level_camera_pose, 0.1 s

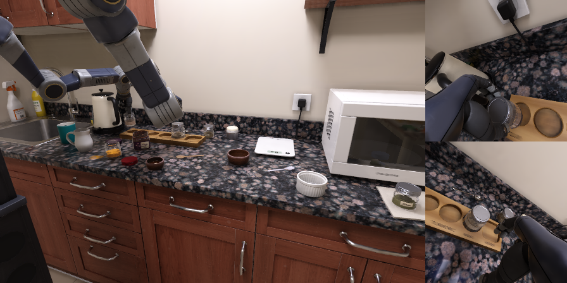R -192 256 1005, 1 100 -2, 53 1 85, 79, tips 15 -1 124, 23 94 126, 6 94 125, -10 40 66, -21 39 60. L -451 283 1209, -1 100 -1, 38 -1 -92, 47, tips 16 -15 124, 25 -77 125, 6 -78 125, -10 -42 56, -22 -42 51. Base. Camera 409, 0 35 94, 100 1 0
R452564501501600498553501585079t500500500i500500500m500500500r500500500l500500500 L387571552499600499538499408047t500500500i500500500m500500500r500500500l500500500 B500500500

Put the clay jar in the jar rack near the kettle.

R452564501501600498553501585080t500499500 L389572555500600500538500407033t503463490i497518496m500519494r500501501
